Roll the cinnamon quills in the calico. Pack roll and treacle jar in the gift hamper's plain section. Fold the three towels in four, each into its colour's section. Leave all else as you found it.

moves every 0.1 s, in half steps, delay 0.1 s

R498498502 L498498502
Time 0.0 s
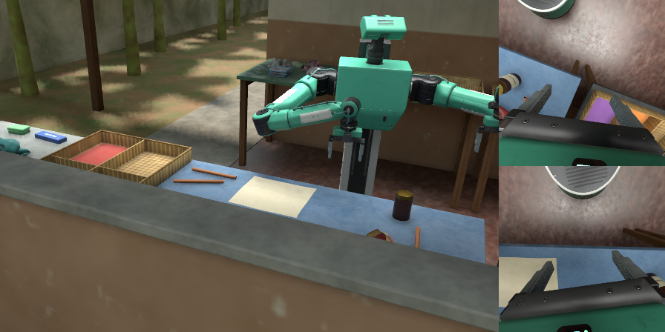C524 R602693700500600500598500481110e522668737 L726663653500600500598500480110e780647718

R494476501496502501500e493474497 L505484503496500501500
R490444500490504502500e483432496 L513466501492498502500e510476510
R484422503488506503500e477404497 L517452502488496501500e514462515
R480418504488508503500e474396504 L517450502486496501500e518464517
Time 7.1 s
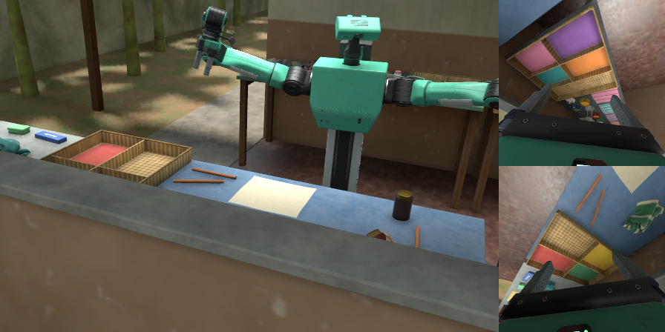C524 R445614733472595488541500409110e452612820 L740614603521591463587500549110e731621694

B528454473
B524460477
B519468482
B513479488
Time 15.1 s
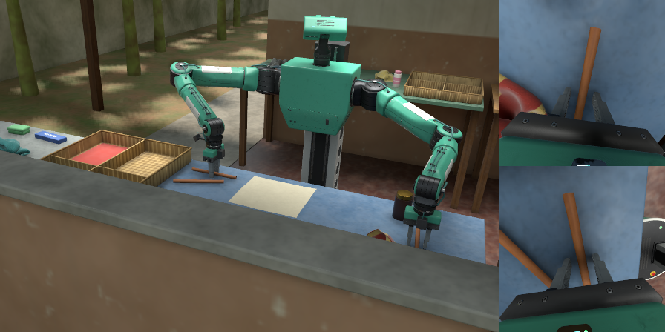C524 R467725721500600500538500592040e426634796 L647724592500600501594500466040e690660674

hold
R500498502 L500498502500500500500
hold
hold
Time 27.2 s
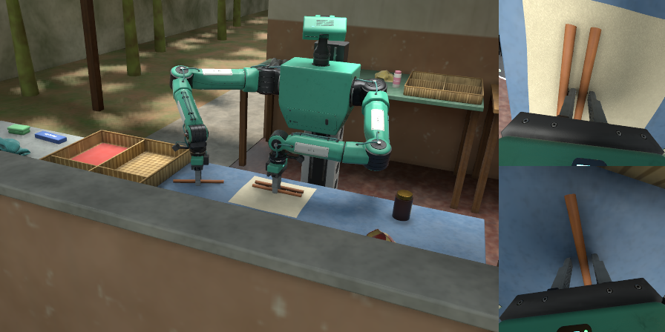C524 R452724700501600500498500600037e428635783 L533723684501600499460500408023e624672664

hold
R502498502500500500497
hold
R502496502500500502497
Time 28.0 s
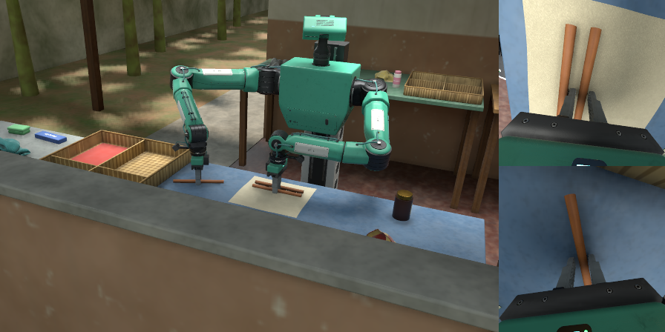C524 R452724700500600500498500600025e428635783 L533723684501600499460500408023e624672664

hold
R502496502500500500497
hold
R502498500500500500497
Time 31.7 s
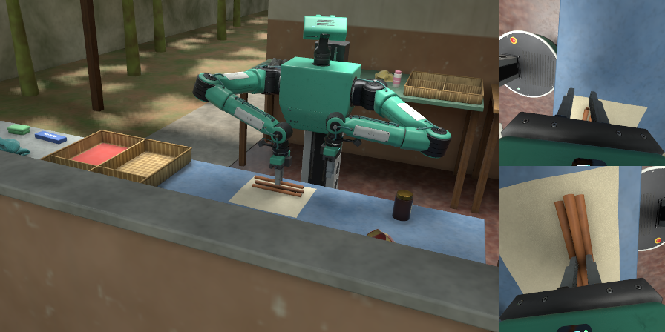C524 R535717688499600500540500592016e460630732 L585702679500600500460500408028e676659667

hold
hold
R497500503 L497498503
hold
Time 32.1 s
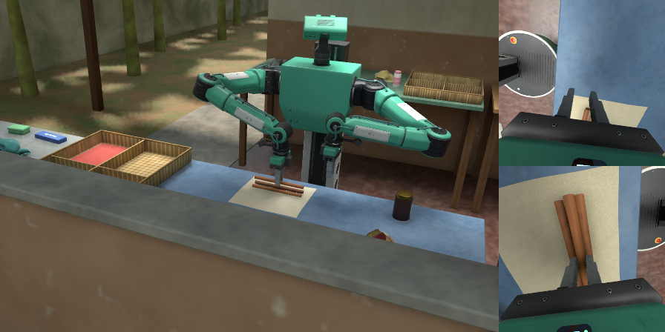C524 R535717688499600500540500592016e460630732 L585702679499600500460500408028e676659667

hold
R498498502 L498498502
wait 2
R500504500
R500512500
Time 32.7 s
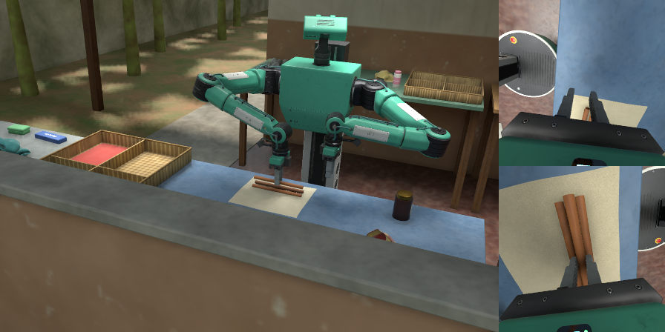C524 R535717688499600500540500592016e460630732 L584702680500600500460500408028e676659667

R500514500
R498512500
R498508502
R498502502
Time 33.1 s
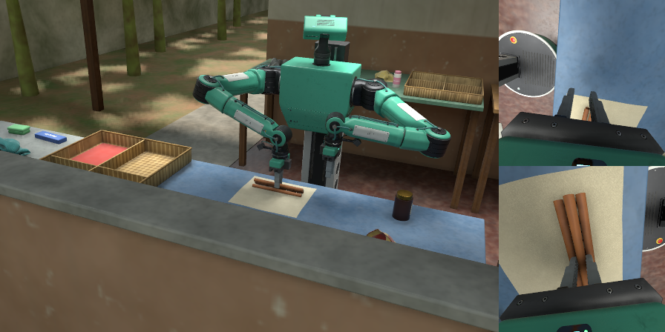C524 R535720687500600500540500592016e460632732 L584702679499600500460500408028e676659667

hold
hold
hold
R498498502500500500512
hold
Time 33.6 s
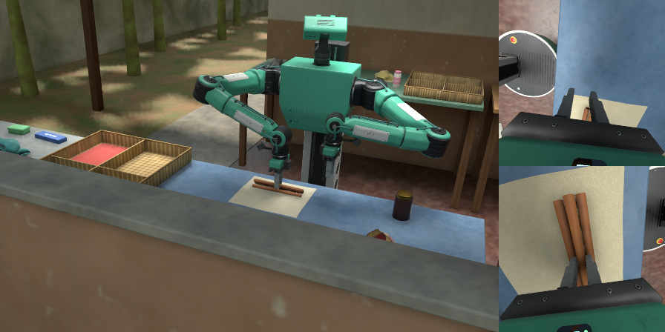C524 R534720687499600500540500592028e460632732 L584702679499600500460500408028e676659667

hold
hold
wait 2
R494488511e493490508 L484506512
R486478521e485482516 L468514521500500498500
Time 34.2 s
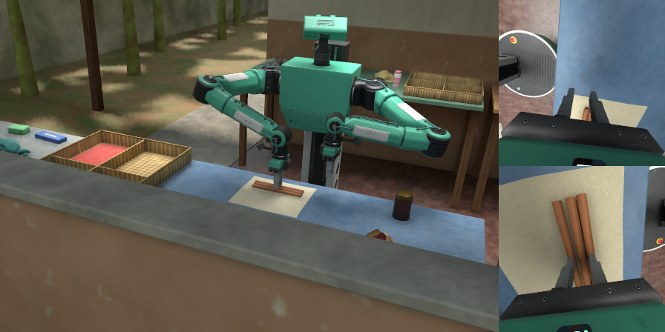C524 R534719688499600500540500592028e460631733 L583703680499600500460500408028e674660666

R481472525500500498500e480482521 L460518525
R479474527 L461520527
R476486540 L459524527
R471496553 L456524524
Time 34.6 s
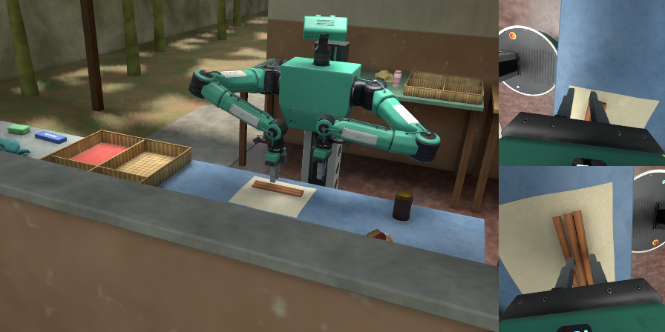C524 R529715695500600500540500592028e454628739 L574708685500600500460500408028e664663664

R468502558 L455524526
R465502557 L455526528
R465502557 L457526528
R471502555e470496541 L460524525
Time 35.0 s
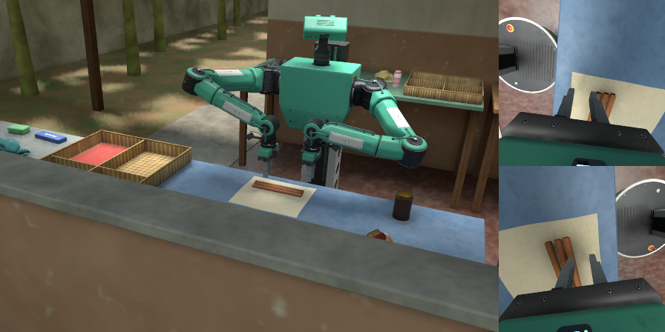C524 R522716707501600500540500592028e445628748 L565714691501600500460500408028e652668663

R483500534 L475514518
R496498511
R502498502
hold
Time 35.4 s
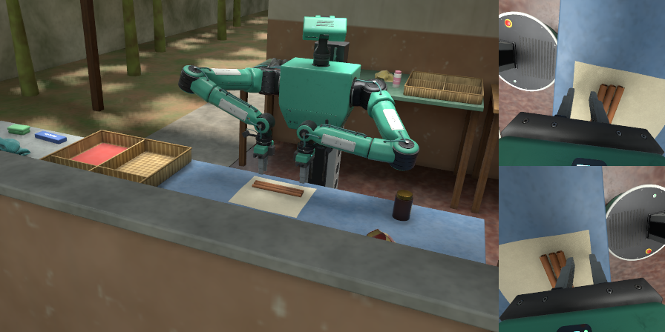C524 R520716711500600500540500592028e443627752 L561716693501600500460500408028e648670663

hold
hold
R500510502 L500508502
R502522502 L500520502
R502526502 L500524502
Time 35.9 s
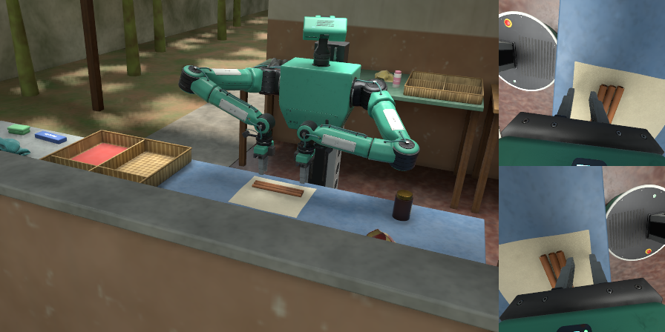C524 R520717711500600500540500592028e443629751 L561717693500600500460500408028e648671663

R502524502500498500500 L502524502
R503524503 L502522502
R502522502 L500520502
R500512502500500502500 L500512502
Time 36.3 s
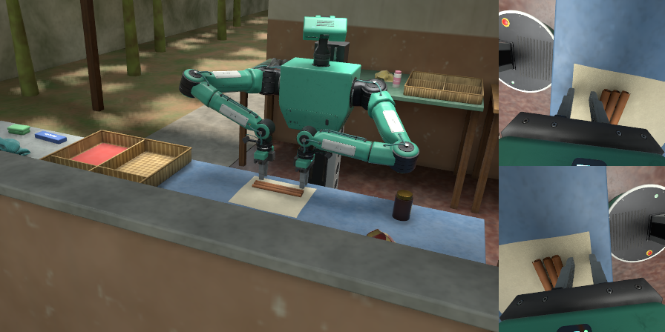C524 R520723711500600501539499592028e444632750 L561723693500600500460500408028e649674664

L500504502
hold
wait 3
L502498500
hold
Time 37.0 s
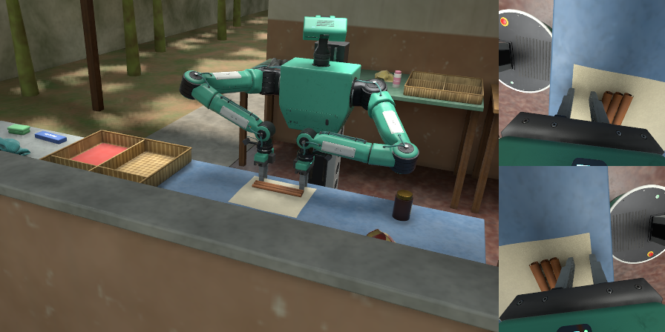C524 R520724711500600501539499592028e444632749 L561724693500600500460500408028e649674664

L502498502
hold
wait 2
R502500500 L500500502
R502502500 L500502502
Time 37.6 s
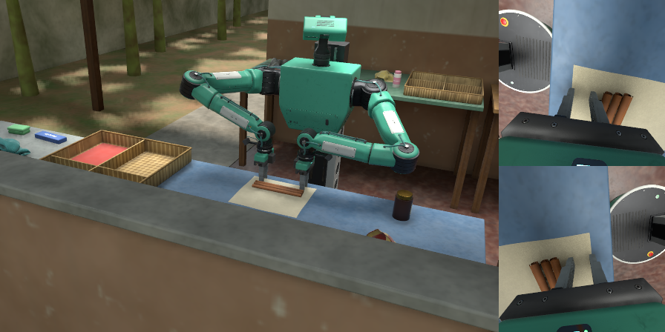C524 R520724711500600501539499592028e444632749 L562724693500600500460500408028e649674664

R500504502 L500504502
R500504502 L500504502
L500506502
hold
